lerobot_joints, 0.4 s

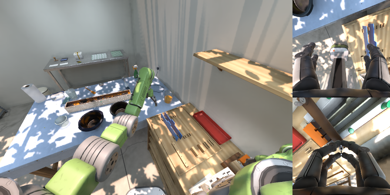R joints 74 -16 75 50 126 140 -114, 198 -598 166, 0 0 -100, -97 25 1, 0, tips 19 -7 146, 18 7 146, -18 7 146, -18 -7 146. L joints -23 63 -5 59 111 158 -136, 635 -38 286, 0 0 -100, 0 -100 0, 126, tips 18 74 147, 18 -74 147, -18 -74 147, -18 74 147. Torso joints 836. Base. Camera 117 -8 838, 73 -4 -68, -6 -100 0
{"right_j1.pos": 73.8, "right_j2.pos": -16.1, "right_j3.pos": 74.6, "right_j4.pos": 50.5, "right_j5.pos": 125.6, "right_j6.pos": 140.4, "right_j7.pos": -113.5, "right_grip.pos": 0, "right_thumb_x.pos": 18.8, "right_thumb_y.pos": -6.7, "right_thumb_z.pos": 146.3, "right_index_x.pos": 18.4, "right_index_y.pos": 7.1, "right_index_z.pos": 146.3, "right_middle_x.pos": -18.4, "right_middle_y.pos": 7.0, "right_middle_z.pos": 146.3, "right_ring_x.pos": -18.4, "right_ring_y.pos": -7.4, "right_ring_z.pos": 146.3, "left_j1.pos": -22.9, "left_j2.pos": 62.9, "left_j3.pos": -5.3, "left_j4.pos": 58.9, "left_j5.pos": 111.2, "left_j6.pos": 158.0, "left_j7.pos": -135.9, "left_grip.pos": 100, "left_thumb_x.pos": 18.4, "left_thumb_y.pos": 74.0, "left_thumb_z.pos": 146.6, "left_index_x.pos": 18.4, "left_index_y.pos": -74.1, "left_index_z.pos": 146.5, "left_middle_x.pos": -18.4, "left_middle_y.pos": -74.1, "left_middle_z.pos": 146.5, "left_ring_x.pos": -18.4, "left_ring_y.pos": 74.1, "left_ring_z.pos": 146.5, "t1.pos": 836.2, "forward.pos": 0.0, "left.pos": 0.0, "turn_left.pos": 0.0}

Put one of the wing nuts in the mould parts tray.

{"right_j1.pos": 71.8, "right_j2.pos": -16.4, "right_j3.pos": 77.9, "right_j4.pos": 48.9, "right_j5.pos": 123.4, "right_j6.pos": 143.3, "right_j7.pos": -115.7, "right_grip.pos": 0, "right_thumb_x.pos": 18.6, "right_thumb_y.pos": 2.4, "right_thumb_z.pos": 142.3, "right_index_x.pos": 18.4, "right_index_y.pos": -6.1, "right_index_z.pos": 139.9, "right_middle_x.pos": -18.4, "right_middle_y.pos": -5.0, "right_middle_z.pos": 140.8, "right_ring_x.pos": -18.4, "right_ring_y.pos": 4.8, "right_ring_z.pos": 140.8, "left_j1.pos": -22.9, "left_j2.pos": 62.9, "left_j3.pos": -5.4, "left_j4.pos": 58.9, "left_j5.pos": 111.4, "left_j6.pos": 157.9, "left_j7.pos": -135.7, "left_grip.pos": 100, "left_thumb_x.pos": 18.4, "left_thumb_y.pos": 74.0, "left_thumb_z.pos": 146.6, "left_index_x.pos": 18.4, "left_index_y.pos": -74.1, "left_index_z.pos": 146.5, "left_middle_x.pos": -18.4, "left_middle_y.pos": -74.1, "left_middle_z.pos": 146.5, "left_ring_x.pos": -18.4, "left_ring_y.pos": 74.1, "left_ring_z.pos": 146.5, "t1.pos": 836.3, "forward.pos": 0.0, "left.pos": 0.0, "turn_left.pos": 0.0}
